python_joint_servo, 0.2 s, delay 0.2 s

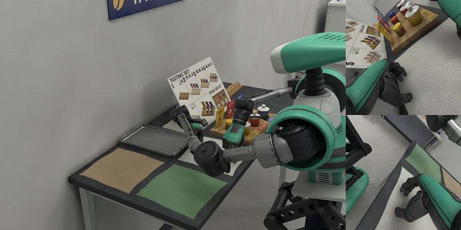R joints 62 62 -69 130 84 -57 -27, 346 -75 835, 0 0 -100, 5 100 0, 38, tips 15 20 124, 23 75 126, 6 70 125, -10 40 66, -21 39 59. L joints 72 9 -63 66 83 -71 -47, 541 -89 835, 0 0 -100, 5 100 0, 41, tips 15 -18 125, 24 -78 126, 6 -70 125, -10 -40 66, -21 -39 59. Torso joints 211. Base. Camera -104 1252 1676, 45 -79 -42, -88 -48 -3
right.servo_j([1.079, 1.081, -1.207, 2.272, 1.469, -0.997, -0.466])
right.gripper.move(0.038)
right.move_thumb(0.015, 0.020, 0.124)
right.move_index(0.023, 0.075, 0.126)
right.move_middle(0.006, 0.070, 0.125)
right.move_ring(-0.010, 0.040, 0.066)
right.move_little(-0.021, 0.039, 0.059)
left.servo_j([1.262, 0.157, -1.097, 1.149, 1.440, -1.241, -0.828])
left.gripper.move(0.041)
left.move_thumb(0.015, -0.018, 0.125)
left.move_index(0.024, -0.078, 0.126)
left.move_middle(0.006, -0.070, 0.125)
left.move_ring(-0.010, -0.040, 0.066)
left.move_little(-0.021, -0.039, 0.059)
torso.move(0.211)
base.move(0.000, 0.000, 0.000)

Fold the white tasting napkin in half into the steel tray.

right.servo_j([1.077, 1.081, -1.212, 2.272, 1.458, -1.000, -0.466])
right.gripper.move(0.007)
right.move_thumb(0.015, 0.024, 0.124)
right.move_index(0.024, 0.070, 0.125)
right.move_little(-0.021, 0.039, 0.060)
left.servo_j([1.257, 0.157, -1.101, 1.145, 1.439, -1.238, -0.834])
left.gripper.move(0.007)
left.move_thumb(0.015, -0.024, 0.125)
left.move_index(0.023, -0.069, 0.126)
left.move_middle(0.006, -0.069, 0.125)
left.move_ring(-0.010, -0.040, 0.067)
